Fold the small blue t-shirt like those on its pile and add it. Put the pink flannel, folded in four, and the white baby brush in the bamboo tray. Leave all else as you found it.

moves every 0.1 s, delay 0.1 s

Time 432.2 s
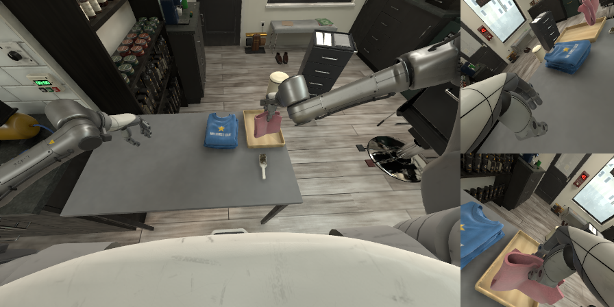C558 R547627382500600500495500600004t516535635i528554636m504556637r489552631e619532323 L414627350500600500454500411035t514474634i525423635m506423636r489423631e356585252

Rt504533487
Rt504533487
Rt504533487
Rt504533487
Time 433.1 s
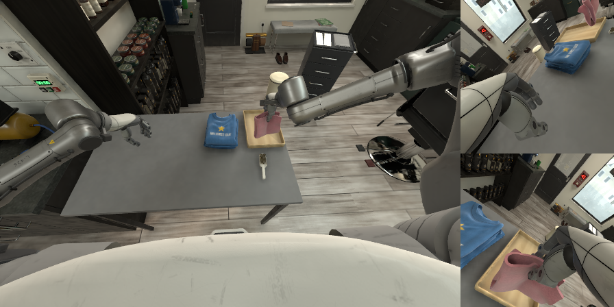C558 R547628383500600500496500600004t516535635i528554636m504556637r489552631e619533323 L414627350500600500454500411035t514474634i525423635m506423636r489423631e356585253

R502516506500504500500t504533487
R502519506500504500500t504533487
R501520506500504501500t504533487
R501521506499503501500t504533487e492514507
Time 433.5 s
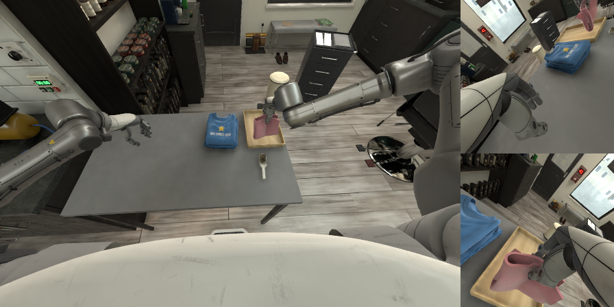C558 R548636386500600499501501600004t516535635i528554636m504556637r489552631e617538325 L414627350500600500454500411035t514474634i525423635m506423636r489423631e356585253

R502522505498503500500t504533487e489513508
R501522505498502500500t504533486e488514508
R501522505497502500500t504533486
R500520507496502500500t504533486
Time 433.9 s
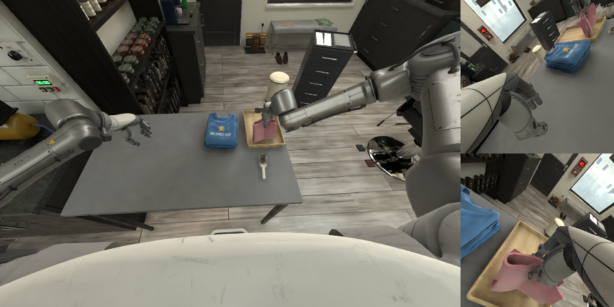C558 R548645389500600496504504600004t516535635i528554636m504556637r489552631e613544328 L414627350500600500454500411035t514474634i525423635m506423636r489423631e356586253

R501519510495501500500t504533486
R500518512495500501500t504533487
R500519513494500501500t504533486
R500519513494500500500t504533486
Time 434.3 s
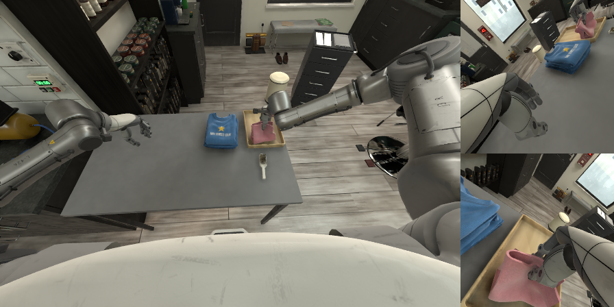C558 R548654393499599488505512599004t516535635i528554636m504555637r489552631e608548331 L414627350500600500454500411035t514474634i525423635m506423636r489423631e356585253

R500518512494500500500t504533486
R500516510494500500500t504533487e478507510
R501513509495500500500t504533487e479505509
R501510506496499500500t504533486e484505506
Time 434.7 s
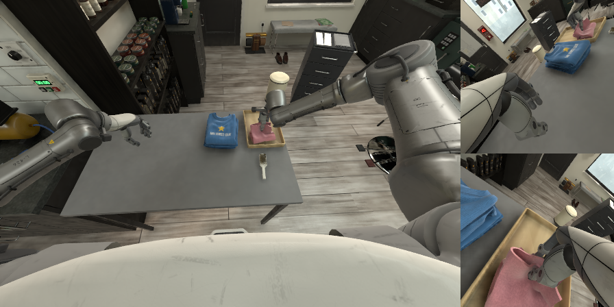C558 R547661398499598478504522598004t516535635i528554636m504555637r489552631e600551335 L414627350500600500454500411035t514474634i525423635m506423636r489423631e356585252

R500506503t504533487e489505504
R501504500t504533487
Rt504533487
R502501499t504533487
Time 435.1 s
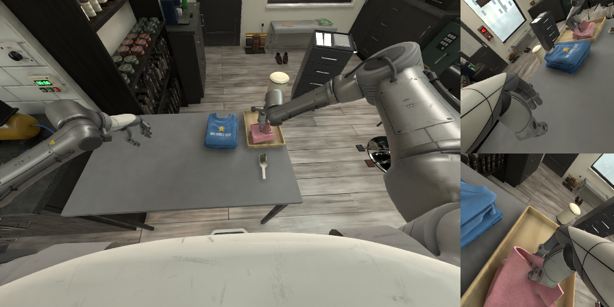C558 R547664400499597476504524597003t516535635i528554636m504555637r489552631e596553336 L414627350501600500454500411035t514474634i525423635m506423636r489423631e356586252

Rt504533487
R501502499500503500500t504533487
R502505501501508500500t504533487
R502506501502510500500t504533487
Rt504533487
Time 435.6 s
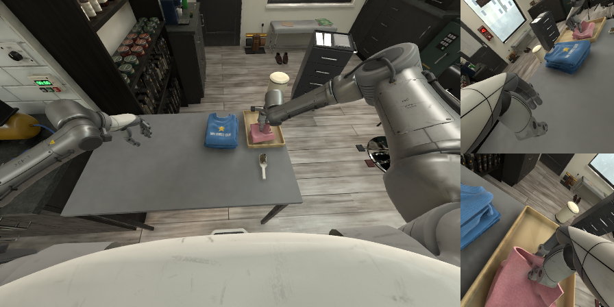C558 R548665400498597476509524597003t516535635i528554636m504555637r489552631e596554337 L414627350501600500454500411035t514474634i525423635m506423636r489423631e356586253

Rt504533487
Rt504533487
Rt504533487
R501502500t503530488i493485493m502489494r500502500
R501502501t501513495i496499499m502502498r500508501
R501503503t498492499i498519501m502520499r500526501
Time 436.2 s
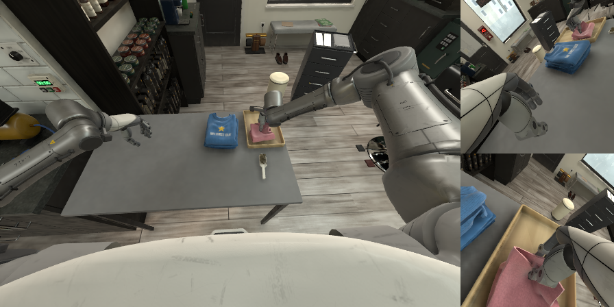C558 R548666401497597477513523596003t516535635i528554636m504555637r489552631e596555337 L414627350501600500454500411035t514474634i525423635m506423636r489423631e356586253

R501502504502500500500t497483499i499526500m501523499r500528500
R502501504503500499500t497482499i499525498m501519498r500519499
R502501503503500499500t498484499i498515498m501513499r500510499
R501501503503500500500t498489499i498505499m500506500
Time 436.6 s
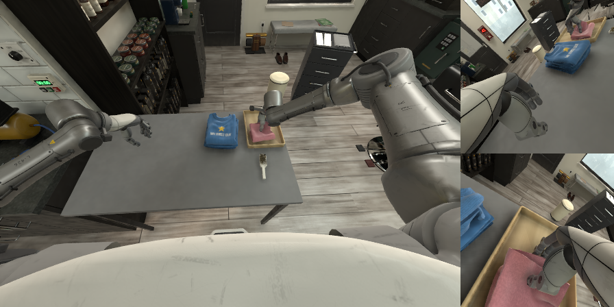C558 R548666402497598479513522597034t514525634i527575636m506575636r489578632e595556337 L414627350501600500454500411035t514474634i525423635m506423636r489423631e356586253

R501500503503500500500
R501500503503500500500i500499500
R501500504503500500500t500499501
R502500505503500500500t500502501
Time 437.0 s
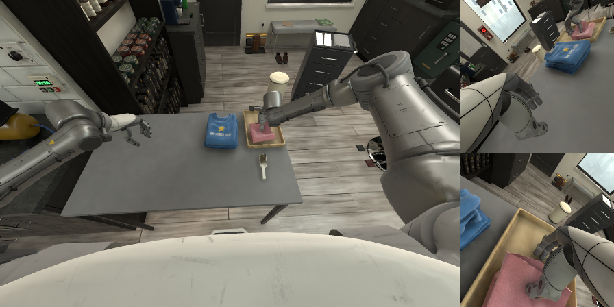C558 R548666405498598482514518597056t512512633i525584635m506583635r488584631e595557336 L414627350501600500454500411035t514474634i525423635m506423636r489423631e356586252

R502499505503500500500t501504501
R501499505503500500500t501506501
R501499505503500500500t501507501
R501498505503500500500t501508500
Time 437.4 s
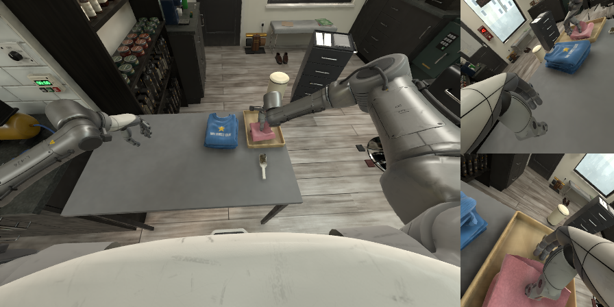C558 R548666407498599486514514598056t512511634i525584635m506583635r488584631e596559336 L414627350501600500454500411035t514474634i525423635m506423636r489423631e356586253

R501498506503500500500t501508500
R501498506503500499500t501508500e494501502
R501497506503500499500
R501494506503500500500t501505500
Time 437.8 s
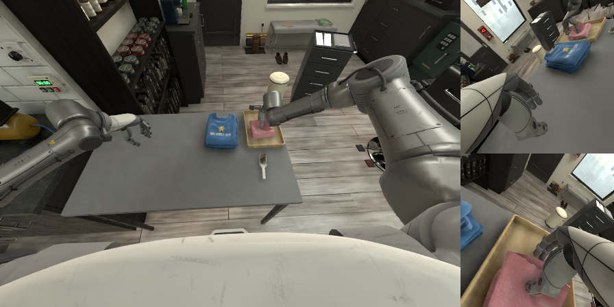C558 R548665410499599489514511598050t513517634i525584635m506583635r488584631e595559337 L414627350501600500454500411035t514474634i525423635m506423636r489423631e356586253

R502492504503501500500t501504499
R502486501503501500500
R501479497504500500500t500501500
R500473491505499500500t500498500
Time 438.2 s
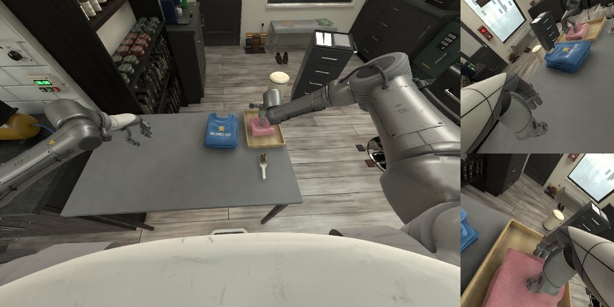C558 R549662412499600493515507599046t514522634i525584635m506583635r488584631e596557336 L414627350501600500454500411035t514474634i525423635m506423636r489423631e356585252

R500471485505500499500t499496500e515483495
R500475486504500499500e510485497
R500486492e503490499
Re498496501
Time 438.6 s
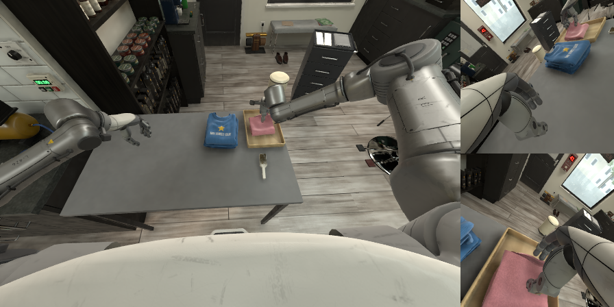C558 R548651408500600499514501599048t513520634i525584635m506583635r488584631e602550334 L414627350501600500454500411035t514474634i525423635m506423636r489423631e356585252

hold
hold
hold
hold
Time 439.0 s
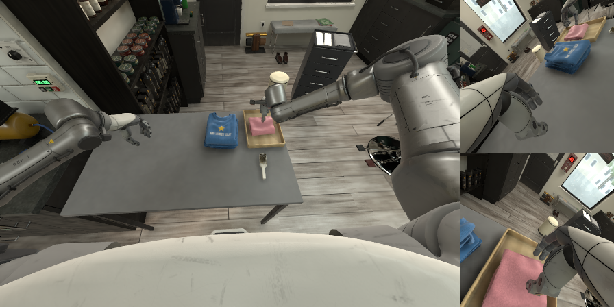C558 R548650407500600500514500599049t513518634i525584635m506583635r488584631e602549334 L414627350501600500454500411035t514474634i525423635m506423636r489423631e356585252

hold
hold
hold
hold
R501499497501499500500m500499500r500499500
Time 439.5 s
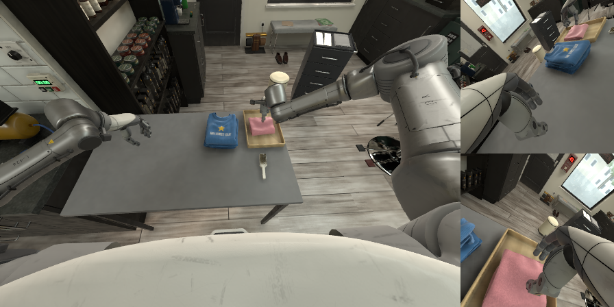C558 R548650407500600500514500599049t513518634i525584635m506583635r488584631e602549334 L414627350500600500454500411035t514474634i525423635m506423636r489423631e356585252

R501499494502498500500t501504500i500496500m500496500r500496500
R502500491502497500500t501507501i500493501m500492500r500492500
R502500489502496500500t502510501i500490501m500495500r500494500
R502501488503495500500t501504500i500496500m500495500r500495500
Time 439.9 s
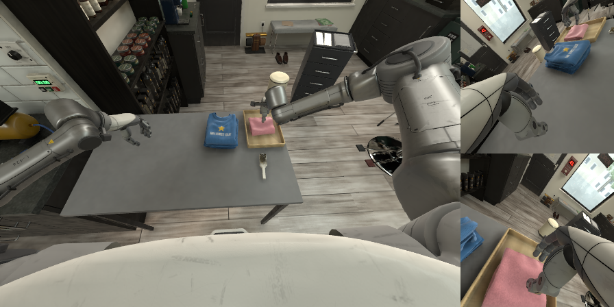C558 R548650406500600502512498599042t514522634i525580635m506579635r489580631e604549333 L414627350501600500454500411035t514474634i525423635m506423636r489423631e356585252

R501501487504494500500t501504500i500495500m500495500r500496500
R502501487504494500500t500504499i500497499m500498500
R501501487504494501500t501513497i499492498m500497499r500498500
R502502487504494501500t500500499i500499500m500499500
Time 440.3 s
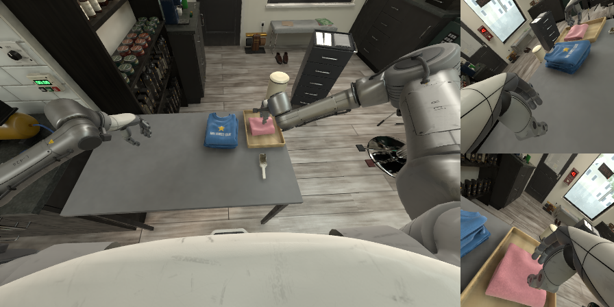C558 R549650401501600507503493600029t515528634i525573635m506573635r489574631e609551330 L414627350501600500454500411035t514474634i525423635m506423636r489423631e356585253

R501502487504494500500t500506499i500497500m500497500
R501505487504494500500t499494501i501503501m500500501
R502507487505495501500t499496501
R502512487505495501500m500501500e509516492
